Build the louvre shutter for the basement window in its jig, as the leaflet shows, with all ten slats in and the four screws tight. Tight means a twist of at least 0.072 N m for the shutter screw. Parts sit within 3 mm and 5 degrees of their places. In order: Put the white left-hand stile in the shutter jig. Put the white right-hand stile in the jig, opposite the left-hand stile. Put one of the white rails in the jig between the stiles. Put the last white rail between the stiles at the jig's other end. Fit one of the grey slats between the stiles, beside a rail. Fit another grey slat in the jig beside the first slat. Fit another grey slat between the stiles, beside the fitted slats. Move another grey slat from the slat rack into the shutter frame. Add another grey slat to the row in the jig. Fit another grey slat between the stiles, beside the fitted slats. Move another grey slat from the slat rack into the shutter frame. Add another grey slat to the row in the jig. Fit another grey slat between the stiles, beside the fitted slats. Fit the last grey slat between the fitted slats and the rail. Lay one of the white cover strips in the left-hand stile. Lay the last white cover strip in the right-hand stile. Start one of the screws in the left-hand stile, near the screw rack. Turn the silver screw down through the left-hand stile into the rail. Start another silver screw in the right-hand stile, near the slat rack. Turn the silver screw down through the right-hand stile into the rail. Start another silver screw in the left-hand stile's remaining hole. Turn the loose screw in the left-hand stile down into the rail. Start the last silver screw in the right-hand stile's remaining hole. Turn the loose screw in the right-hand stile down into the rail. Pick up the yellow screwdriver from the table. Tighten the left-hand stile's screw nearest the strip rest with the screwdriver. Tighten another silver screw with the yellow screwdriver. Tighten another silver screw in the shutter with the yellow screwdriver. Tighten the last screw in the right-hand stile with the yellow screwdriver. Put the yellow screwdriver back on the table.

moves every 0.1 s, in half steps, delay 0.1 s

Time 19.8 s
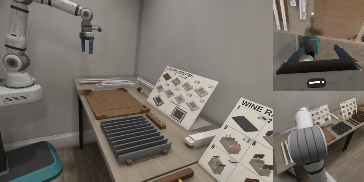C518 R420525528500600500563500422110e328450516

B525474443
B522472448
B520469461
B515470466
R498500500 B511470472
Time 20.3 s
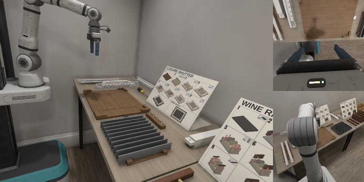C518 R435526516500600500549500413110e343450520

B509467486
R504502501 B505466494
B501467501
hold
hold
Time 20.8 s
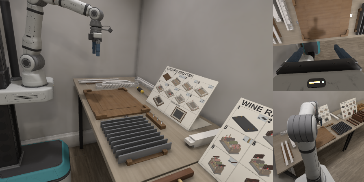C518 R438526511500600500542500409110e348450521

hold
hold
hold
hold
B500500500
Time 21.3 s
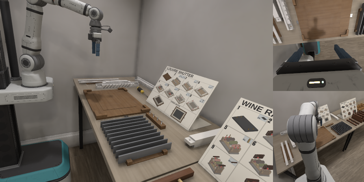C518 R438526511500600500543500410110e347450521

R500492500e500494500
R500480500e500480500
R500464500e500464500
R500452500e498456500
R500444500e498456500
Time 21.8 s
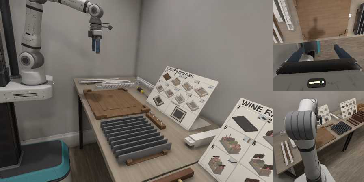C518 R438520511500600500543500410110e347446521

R500450500e498458500
R500458500e500458500
R500460500e500458500
R500458500e500458500
R500458500e500458500
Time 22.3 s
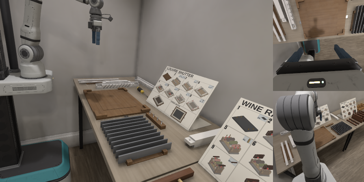C518 R438508511500600500543500410110e347435521

R500460500e500458500
R500468500e502458500
R500484500
hold
hold
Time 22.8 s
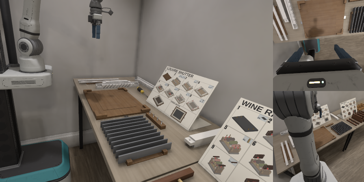C518 R438501511500600500543500410110e347425521

hold
hold
hold
B504500500
B512500500
B521500500
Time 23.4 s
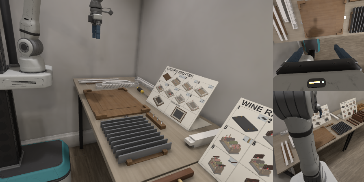C518 R439501511500600500543500410110e348425521

B530500500
B538500500
B544500500
B547500500
B548500500
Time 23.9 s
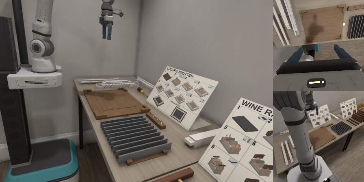C518 R456501519500600500543500410110e362425528

B547500501
B544500501
B538500501
B530500501
B521500501
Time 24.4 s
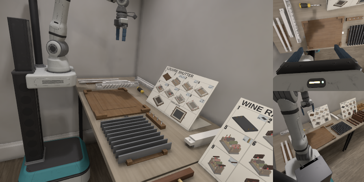C518 R474501528500600500543500410110e383425538

B511500501
hold
hold
hold
hold
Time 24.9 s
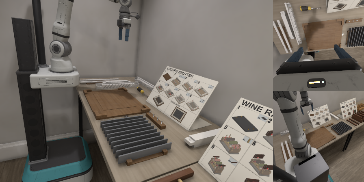C518 R479501530500600500543500410110e388425540

R498512511500500500460 B500500500
R496524521500500500460
R494540536500500500460
R494550544
R489560553500498500460
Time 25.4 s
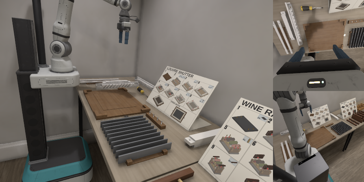C518 R478507536500600500542500409096e388425541

R490566559500498500466
R491568561
R490566559
R490566559
R490568559
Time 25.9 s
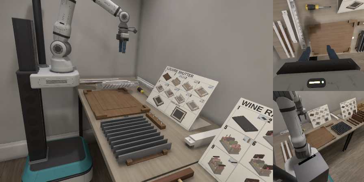C518 R476522549500600499543499410057e392426544

R488568559
R489568561
R489566561
R488568559502498500500
R488568559
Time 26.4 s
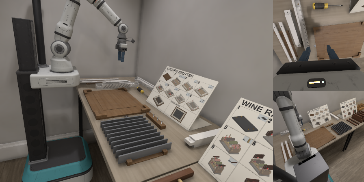C518 R474542566500600499543499410058e399428549

R488568559
R489568561
R490568559
R490566559
R490564557
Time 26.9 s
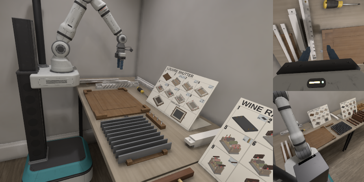C518 R471560582500600500544500410058e410433558

R489560553
R492552546
R494538536500498500500
R496526525
R498514513
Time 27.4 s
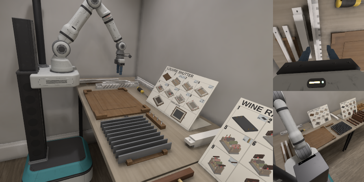C518 R469573594500600499545499411058e419440568

hold
hold
hold
R500510500
R500522500
R500538500
